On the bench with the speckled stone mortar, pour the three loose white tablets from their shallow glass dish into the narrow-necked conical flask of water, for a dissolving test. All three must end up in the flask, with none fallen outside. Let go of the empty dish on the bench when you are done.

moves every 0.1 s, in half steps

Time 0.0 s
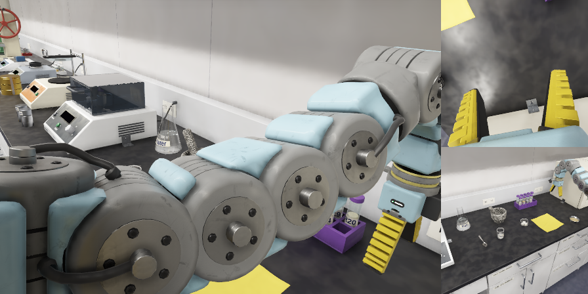C522 R577585353500600500576500565092e530528322

hold
B503500499
B510500497
B519500493
B529500490
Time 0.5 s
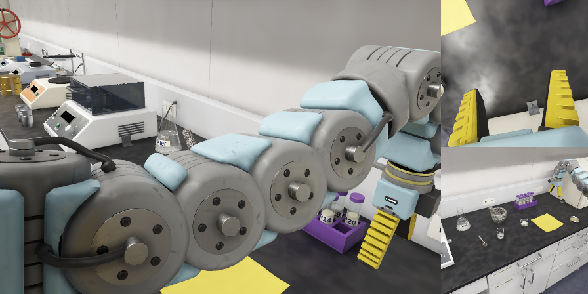C522 R575585356500600500577500564092e529528325

B538500487
B545500484
B552501481
B558502479
B563503478
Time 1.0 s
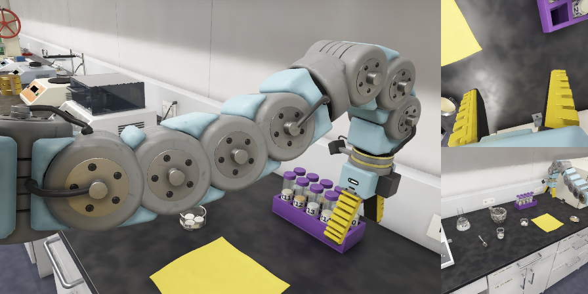C522 R566585370500600500581500558092e519527341

B565505477
B567506476
B567507477
B566508477
B563509478
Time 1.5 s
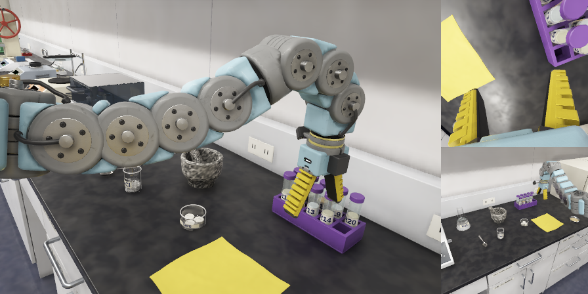C522 R553585388500600500586500551092e503527363

B560509478
B554509480
B547510483
B540509486
B532506489
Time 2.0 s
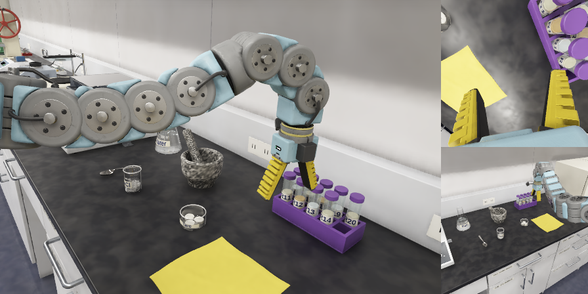C522 R543585400500600500589500545092e491528380

B523505492
B514504495
hold
hold
hold
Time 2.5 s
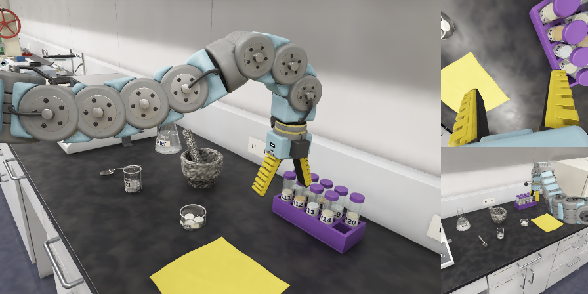C522 R541585402500600500590500544092e488528384

hold
hold
hold
R493498501499504502500
R483494503496508504500e489484517
R470492503492512507500e480470532
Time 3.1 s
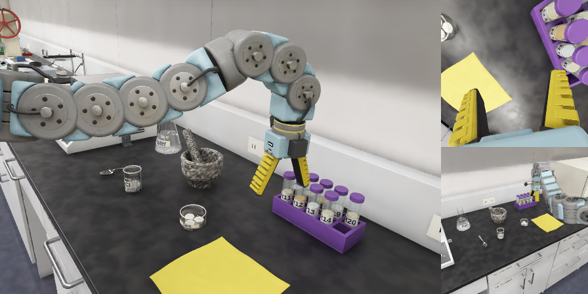C522 R539584403499600499591502541092e487526386

R454492504489516513500e476464539
R429498503482520518500e467460548
R411500505476522522500e462458559
R393506505467520522500e453460564
R386510500459520520500
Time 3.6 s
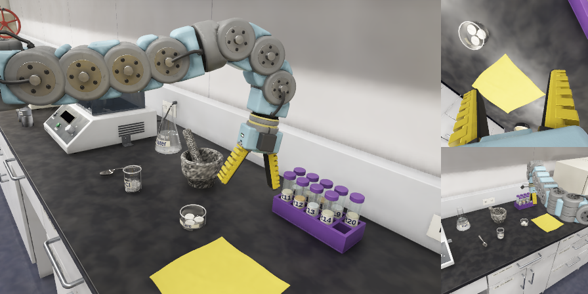C522 R519584404482597482595522522092e477516399

R394512506453518510500
R412516510449516499500
R439516524453514488500
R462518537456512481500
R475526550466510474500
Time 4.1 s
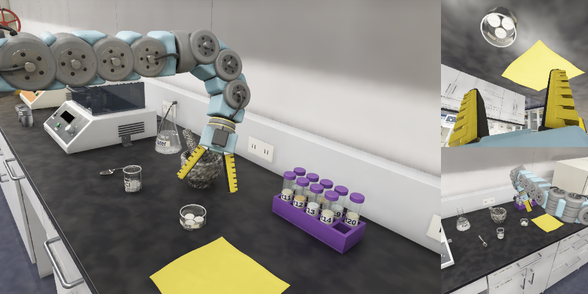C522 R498589409480582447598521497092e463518419

R478534563476508472500
R473538563485504477500
R474532561493502483500e491490545
R475524550496500489500e503474535
R483510534501500494500e500480518
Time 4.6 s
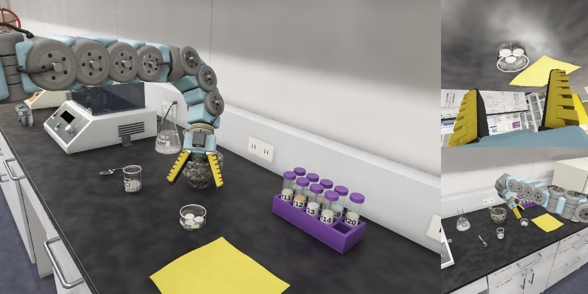C522 R491597425494576435600501492092e458523432

R488508514e504486506
R496502507
hold
hold
R503510495503500499500
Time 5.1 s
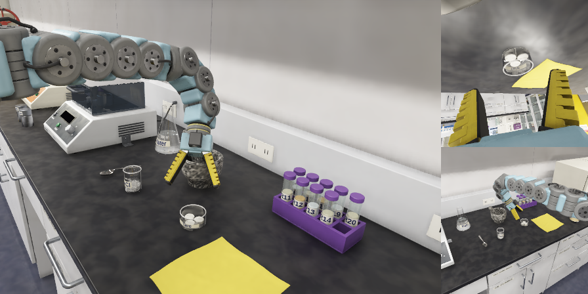C522 R490598426494577436600500491092e458521433

R507522486504500500500
R507538472506502501500e526484484
R508550466509502500500
R503548466
R498542468
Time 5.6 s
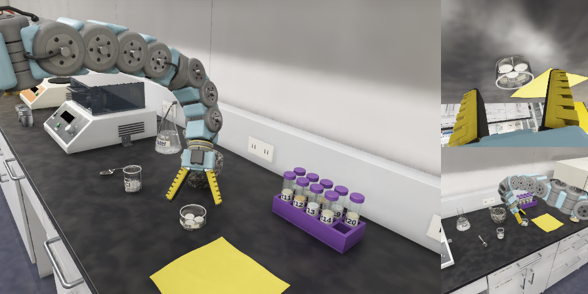C522 R491609419494579440600501490092e463521429

R500534473
R501524480
R499514493
hold
R500500500
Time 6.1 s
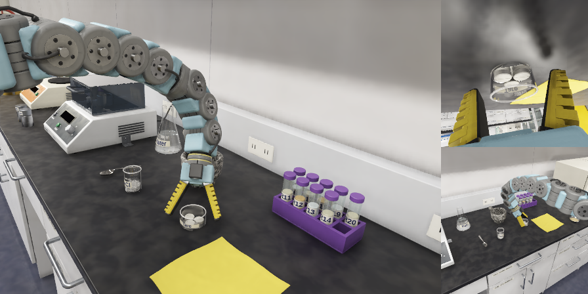C522 R491615415494580440600500490092e464523427

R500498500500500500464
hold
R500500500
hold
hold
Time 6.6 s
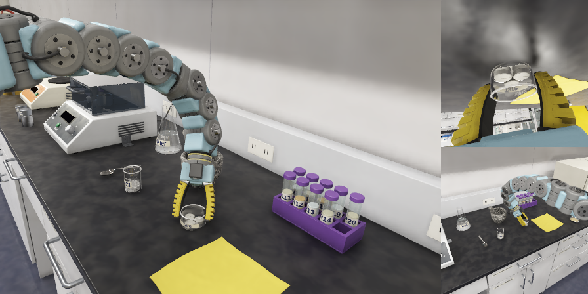C522 R491615415494580440600500490060e464523427

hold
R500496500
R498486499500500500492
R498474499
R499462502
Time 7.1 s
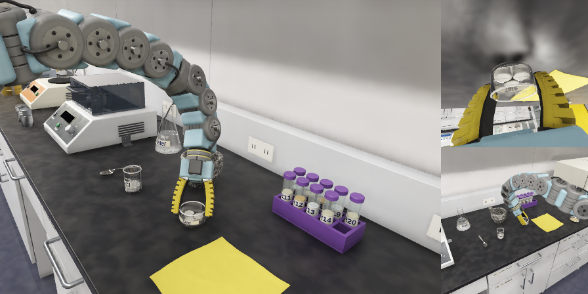C522 R491611415494580440600500491061e465520427

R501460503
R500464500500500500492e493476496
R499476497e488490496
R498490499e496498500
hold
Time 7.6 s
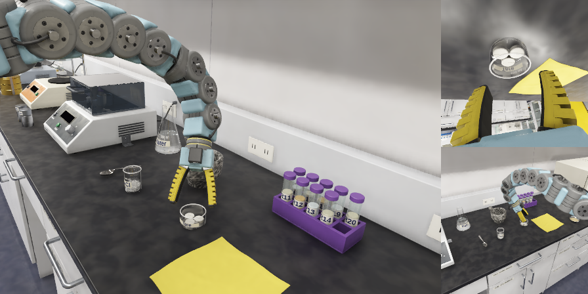C522 R491604415494580441600500491074e464513426

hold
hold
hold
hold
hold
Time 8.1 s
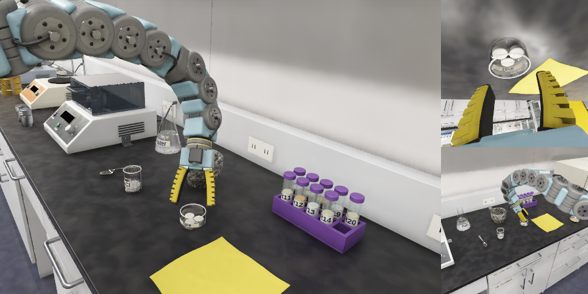C522 R491604415494580440600500491058e464513426

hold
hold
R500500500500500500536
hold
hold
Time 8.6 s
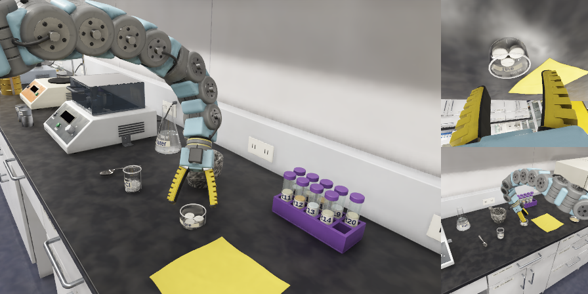C522 R491604415494580440600500491087e464513426

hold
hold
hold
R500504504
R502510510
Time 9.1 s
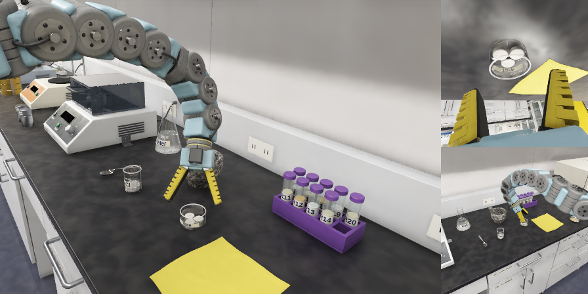C522 R491605416494580440600500491092e463514426

R502524514
R503540513498500499500
R499546502
R500534491
R499520488
